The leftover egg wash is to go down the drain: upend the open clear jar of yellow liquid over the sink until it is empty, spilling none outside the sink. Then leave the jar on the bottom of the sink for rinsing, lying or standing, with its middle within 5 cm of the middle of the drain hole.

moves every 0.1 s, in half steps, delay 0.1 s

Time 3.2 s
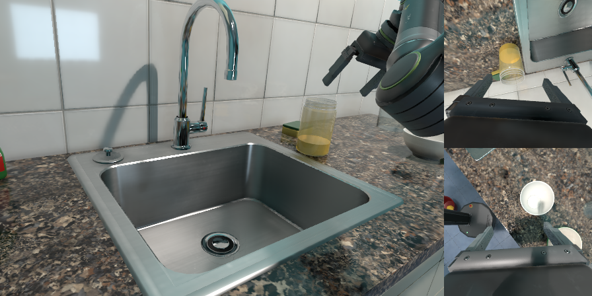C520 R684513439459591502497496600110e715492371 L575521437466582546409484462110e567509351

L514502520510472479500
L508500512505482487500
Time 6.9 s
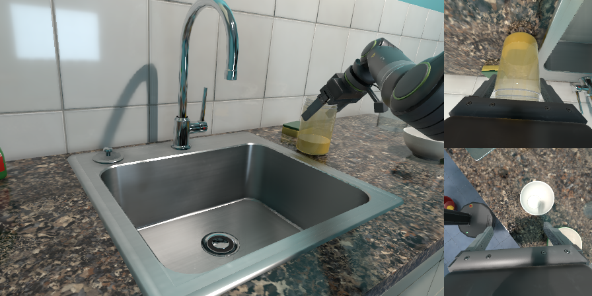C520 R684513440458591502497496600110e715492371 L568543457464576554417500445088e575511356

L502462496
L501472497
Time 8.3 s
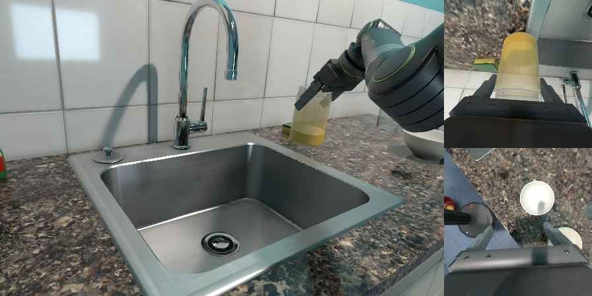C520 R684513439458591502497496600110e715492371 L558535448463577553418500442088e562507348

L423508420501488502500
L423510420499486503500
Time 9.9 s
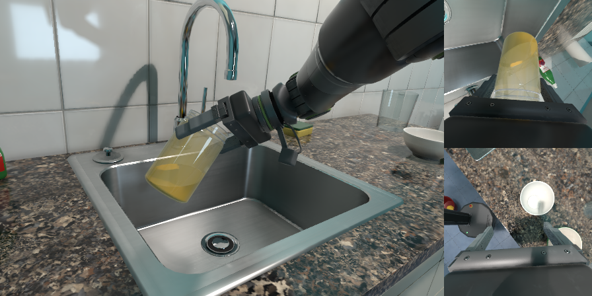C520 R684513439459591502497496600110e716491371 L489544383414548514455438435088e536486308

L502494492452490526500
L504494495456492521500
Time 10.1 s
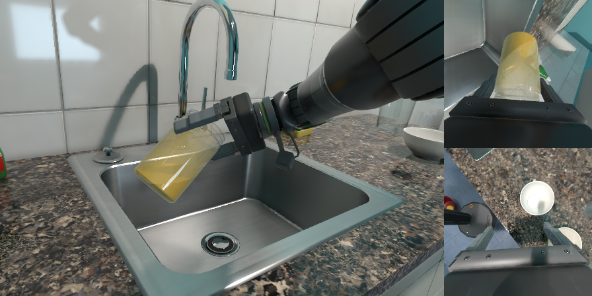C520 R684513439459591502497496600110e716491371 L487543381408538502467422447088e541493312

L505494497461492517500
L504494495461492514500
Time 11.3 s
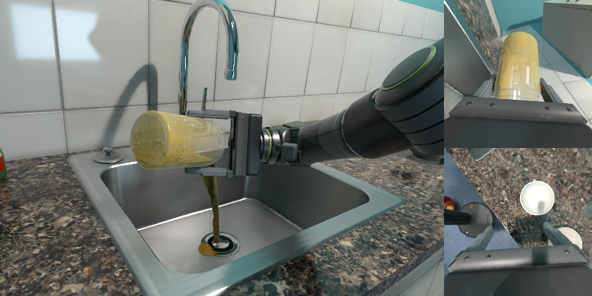C520 R684513439459591502497496600110e715492371 L487541380403495478498405532088e557508330

L503496498460494508500
L503496498464494508500
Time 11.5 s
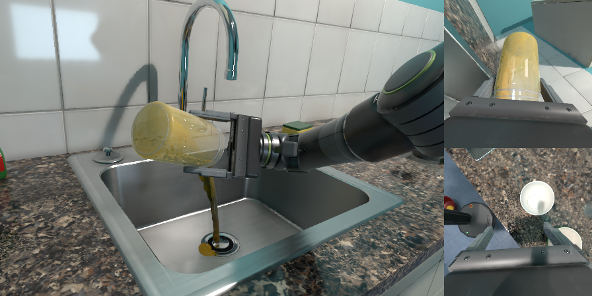C520 R684513439458591502497496600110e715492371 L488541381403487478501413550088e559509332

L502494499470496509500
L502496496479496505500
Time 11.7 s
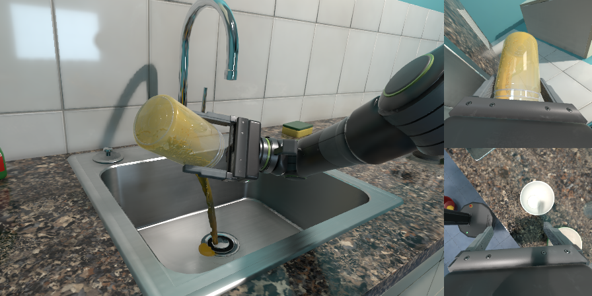C520 R684513439458591502497496600110e715492371 L488541381404480479502421562088e560510335

L502496496487498502500
L502496496
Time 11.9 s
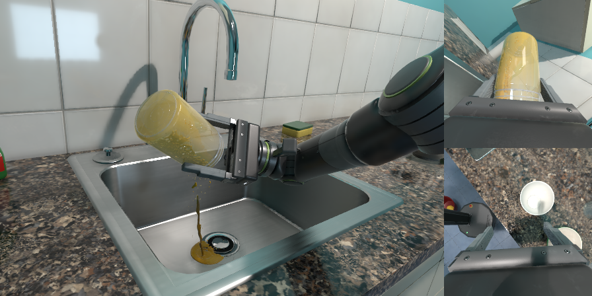C520 R684513439459591502497496600110e715492371 L488541381405476479503427569088e561510337

hold
hold
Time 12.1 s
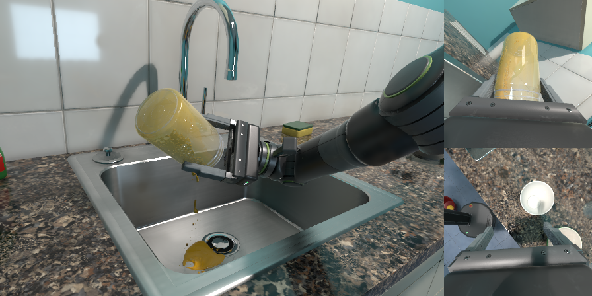C520 R684513439458591502497496600110e715492371 L488541381405475480503429571088e562510337

hold
hold
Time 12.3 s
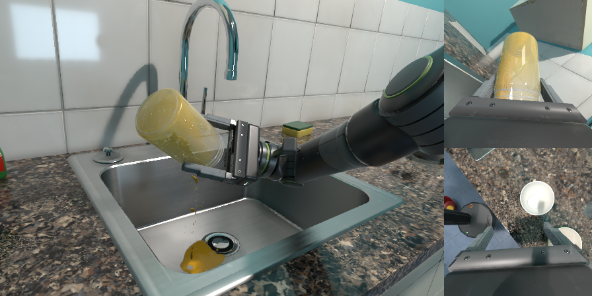C520 R684513439458591502497496600110e715492371 L488541381405475480503429571088e562510337

hold
hold
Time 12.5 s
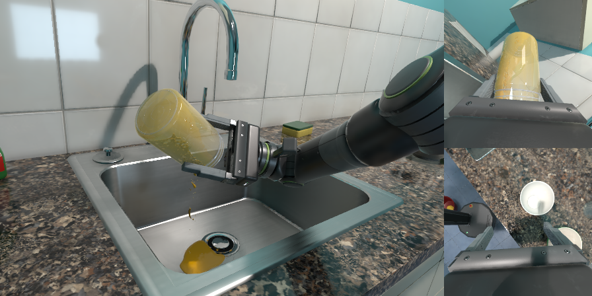C520 R684513439458591502497496600110e715492371 L488541381405475480503429571088e562510337

hold
hold
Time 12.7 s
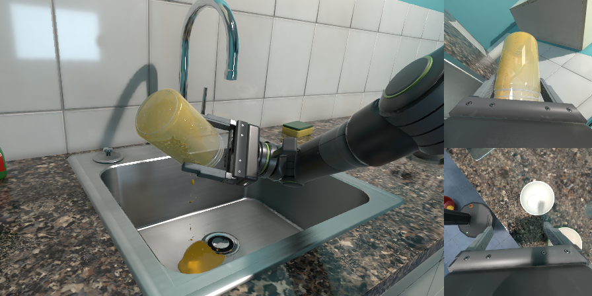C520 R684513439458591502497496600110e715492371 L488541381405475480503429571088e562510337

hold
hold
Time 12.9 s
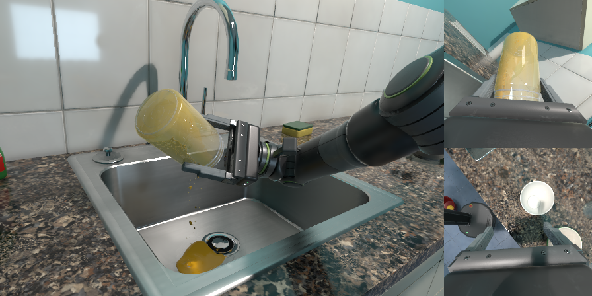C520 R684513439458591502497496600110e715492371 L488541381405475480503429571088e562510337

hold
hold
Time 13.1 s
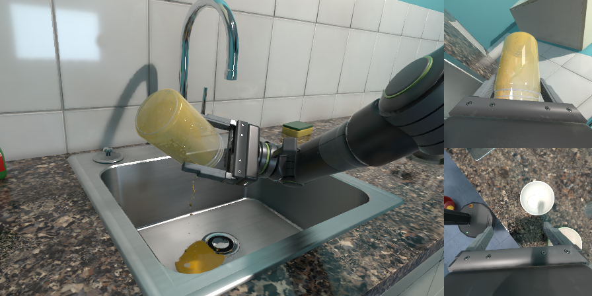C520 R684513439458591502497496600110e715492371 L488541381405475480503429571088e562510337

hold
hold
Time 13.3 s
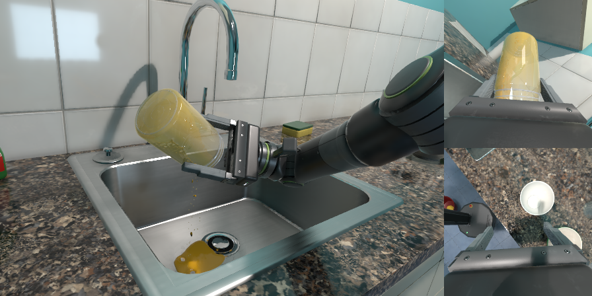C520 R684513439458591502497496600110e715492371 L488541381405475480503429571088e562510337

hold
hold
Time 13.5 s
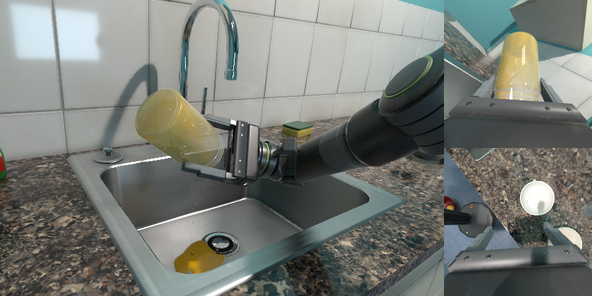C520 R684513439458591502497496600110e715492371 L488541381405475480503429571088e562510337

hold
hold
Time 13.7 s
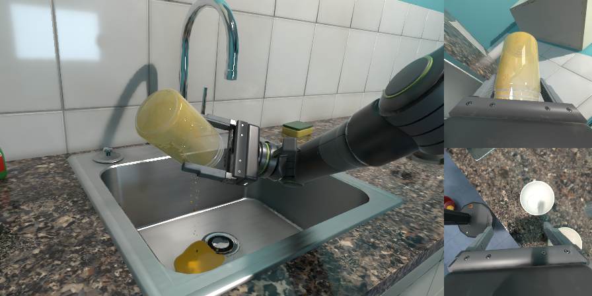C520 R684513439458591502497496600110e715492371 L488541381405475480503429571088e562510337

hold
hold
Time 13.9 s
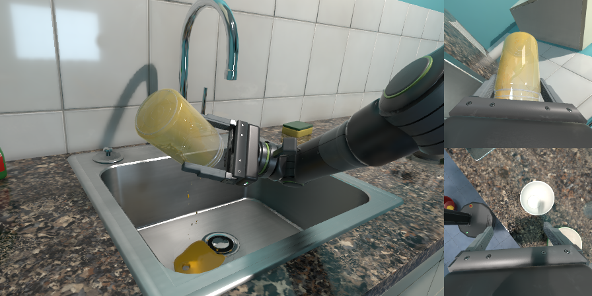C520 R684513439458591502497496600110e715492371 L488541381405475480503429571088e562510337

hold
hold
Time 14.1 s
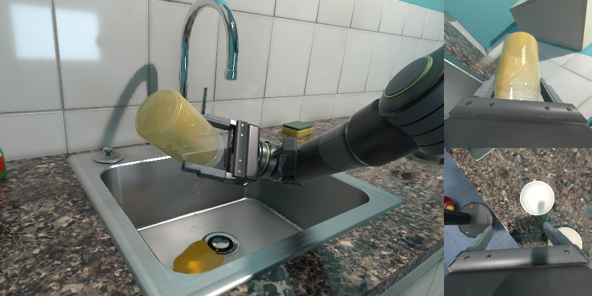C520 R684513439458591502497496600110e715492371 L488541381405475480503429571088e562510337

hold
hold
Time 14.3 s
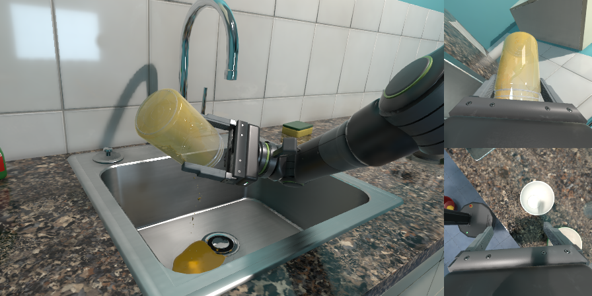C520 R684513439458591502497496600110e715492371 L488541381405475480503429571088e562510337

hold
hold
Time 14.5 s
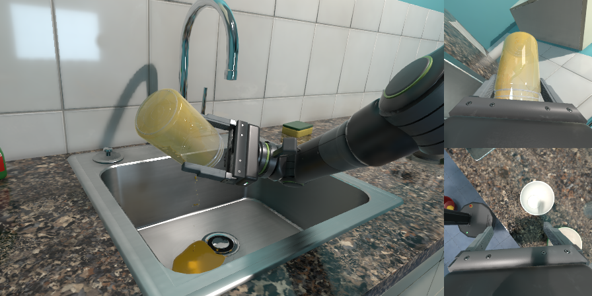C520 R684513439458591502497496600110e715492371 L488541381405475480503429571088e562510337

hold
hold
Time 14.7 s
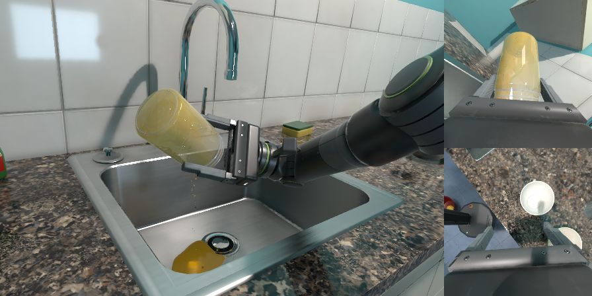C520 R684513439458591502497496600110e715492371 L488541381405475480503429571088e562510337

hold
hold
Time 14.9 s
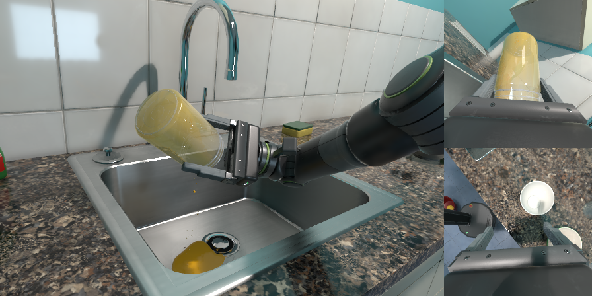C520 R684513439458591502497496600110e715492371 L488541381405475480503429571088e562510337

hold
hold
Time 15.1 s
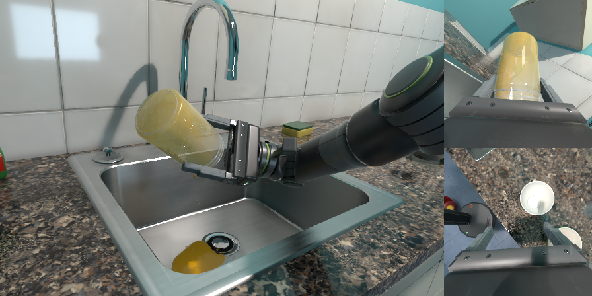C520 R684513439458591502497496600110e715492371 L488541381405475480503429571088e562510337

hold
hold
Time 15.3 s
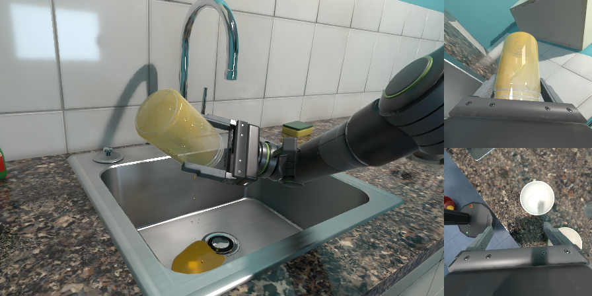C520 R684513439458591502497496600110e715492371 L488541381405475480503429571088e562510337

hold
hold
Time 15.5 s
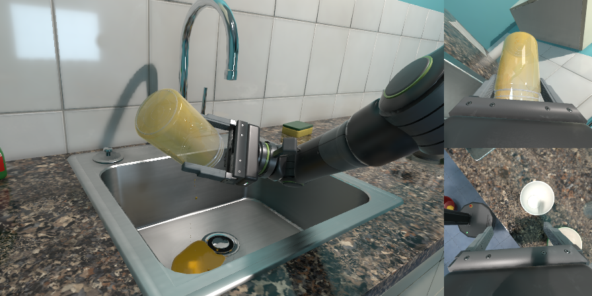C520 R684513439458591502497496600110e715492371 L488541381405475480503429571088e562510337

hold
hold
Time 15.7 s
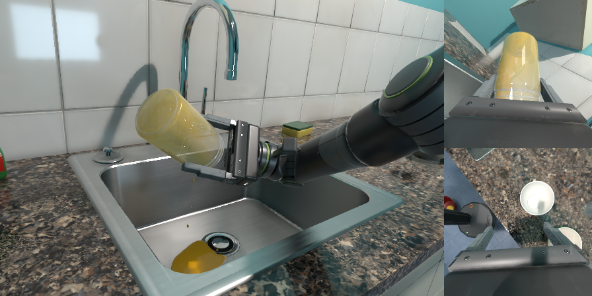C520 R684513439458591502497496600110e715492371 L488541381405475480503429571088e562510337

hold
hold
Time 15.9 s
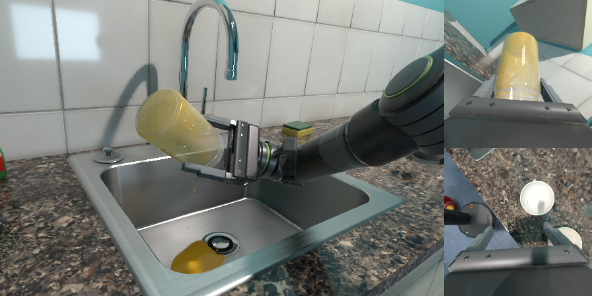C520 R684513439458591502497496600110e715492371 L488541381405475480503429571088e562510337

hold
hold
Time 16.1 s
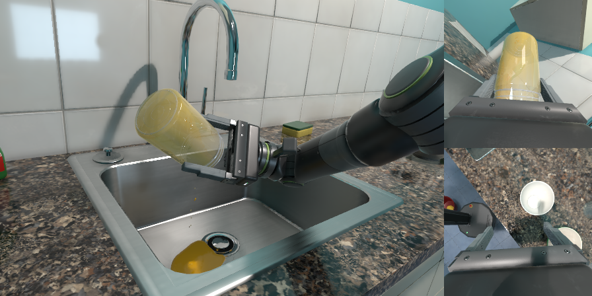C520 R684513439458591502497496600110e715492371 L488541381405475480503429571088e562510337

hold
hold
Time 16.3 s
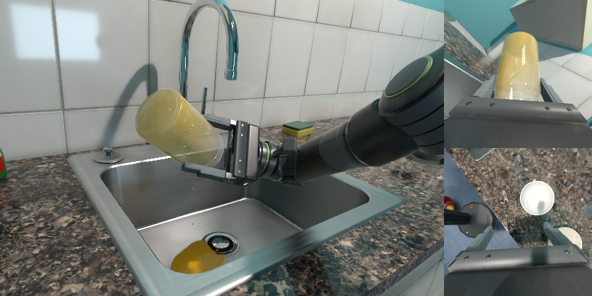C520 R684513439458591502497496600110e715492371 L488541381405475480503429571088e562510337

hold
hold
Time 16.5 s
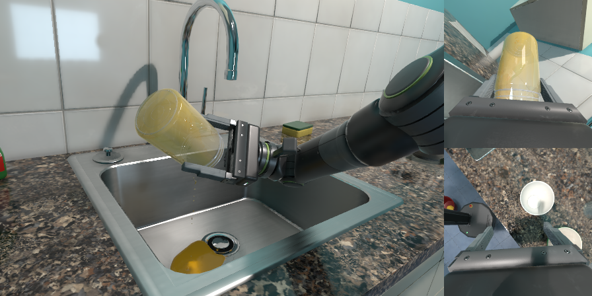C520 R684513439458591502497496600110e715492371 L488541381405475480503429571088e562510337

hold
hold
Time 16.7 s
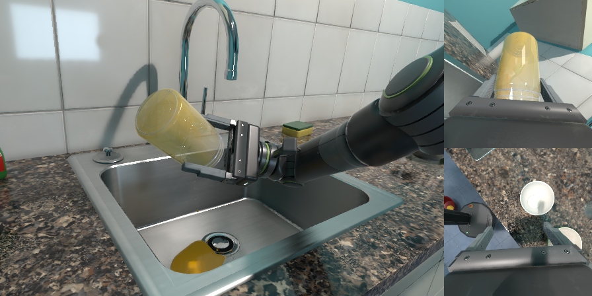C520 R684513439458591502497496600110e715492371 L488541381405475480503429571088e562510337

hold
hold
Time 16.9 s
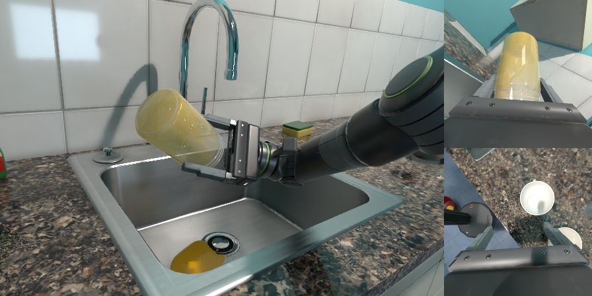C520 R684513439458591502497496600110e715492371 L488541381405475480503429571088e562510337

hold
hold
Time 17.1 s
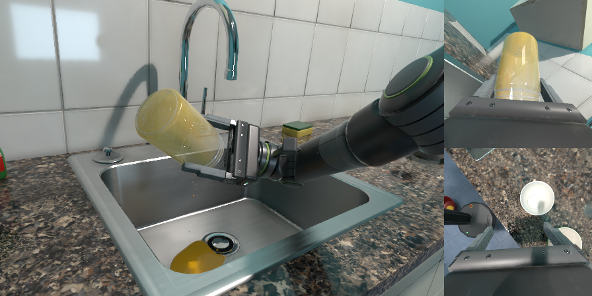C520 R684513439458591502497496600110e715492371 L488541381405475480503429571088e562510337

hold
hold
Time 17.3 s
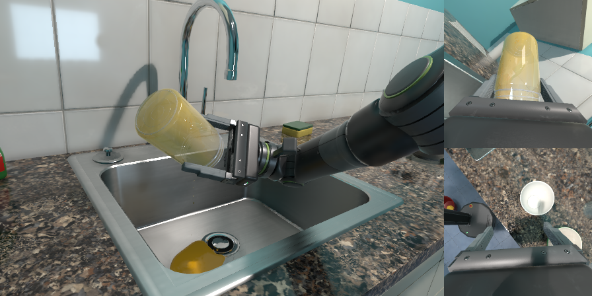C520 R684513439458591502497496600110e715492371 L488541381405475480503429571088e562510337

hold
hold
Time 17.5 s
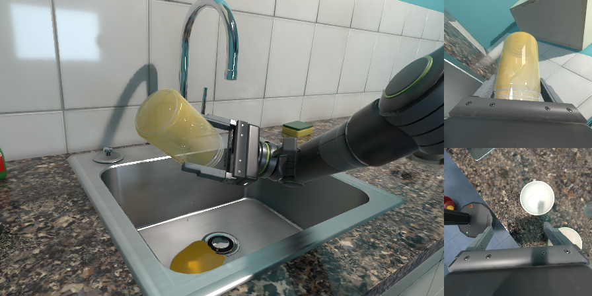C520 R684513439458591502497496600110e715492371 L488541381405475480503429571088e562510337

hold
hold
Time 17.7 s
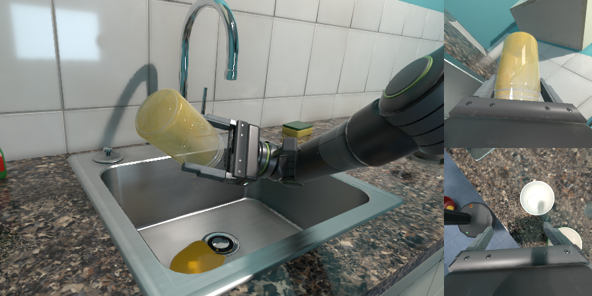C520 R684513439458591502497496600110e715492371 L488541381405475480503429571088e562510337

hold
hold
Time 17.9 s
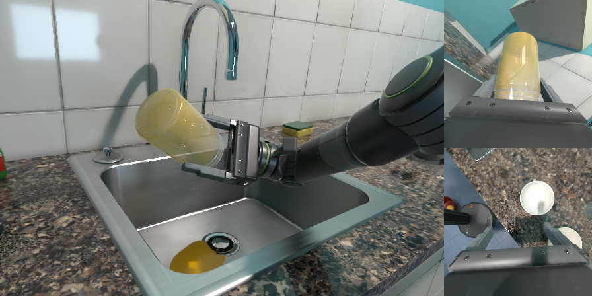C520 R684513439458591502497496600110e715492371 L488541381405475480503429571088e562510337

hold
hold
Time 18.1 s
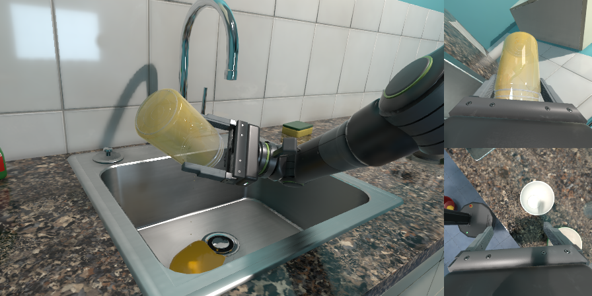C520 R684513439458591502497496600110e715492371 L488541381405475480503429571088e562510337

hold
hold
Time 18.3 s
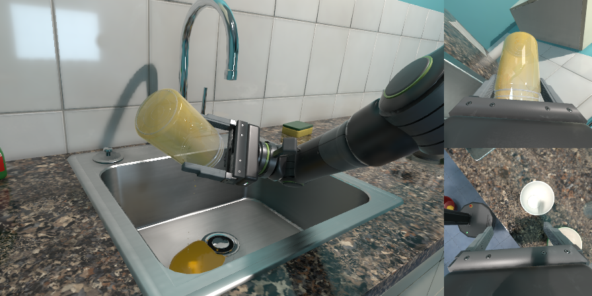C520 R684513439458591502497496600110e715492371 L488541381405475480503429571088e562510337

L503498498507502500500
L502498499518506497500
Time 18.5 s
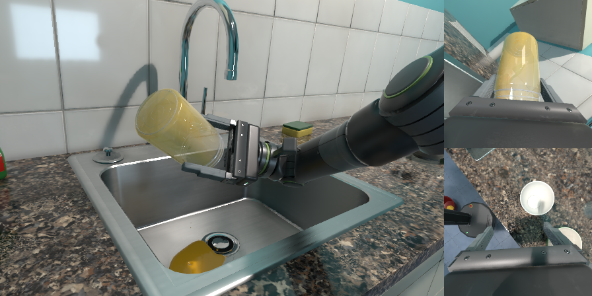C520 R684513439458591502497496600110e715492371 L488541381405475480503429571088e562510337

L501500497533510492500
L502504499547514487500
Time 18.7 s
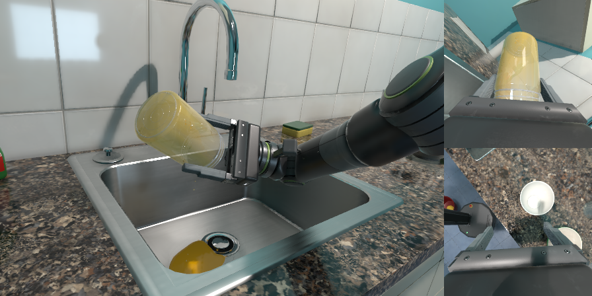C520 R684513439458591502497496600110e715492371 L488541381405478480504425566088e561510336

L503508501556516486500
L502512503562514484500
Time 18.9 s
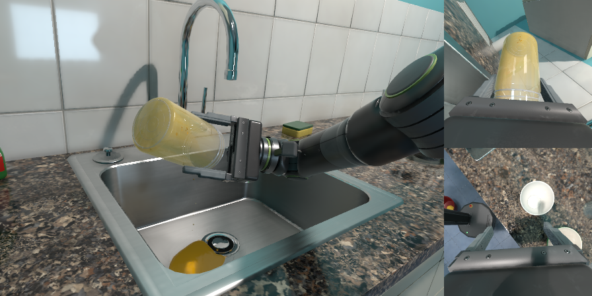C520 R684513439458591502497496600110e715492371 L488542381403486482503414551088e559509331

L503516505565512482500
L506520505566510479500
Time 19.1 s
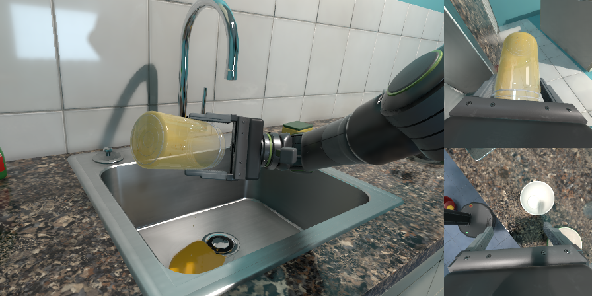C520 R684513439458591502497496600110e715492371 L488543381401496485499405530088e557508327

L506524505565504477500
L507526507563500476500
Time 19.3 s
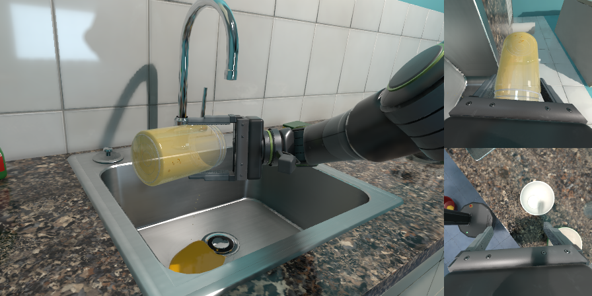C520 R684513439458591502497496600110e715491371 L488546382401508490491400505088e555507324

L510528510563498476500
L510530510562494474500
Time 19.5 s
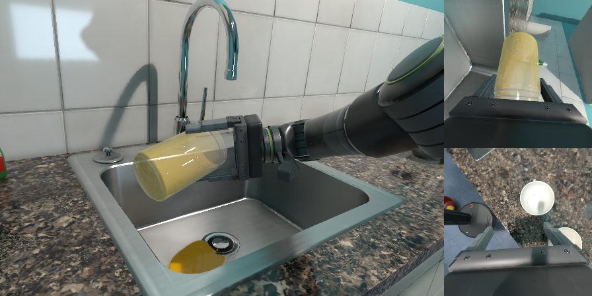C520 R684513439458591502497496600110e716491371 L489549383402520493482404481088e553505322

L512532514561490472500
L515532514560488471500
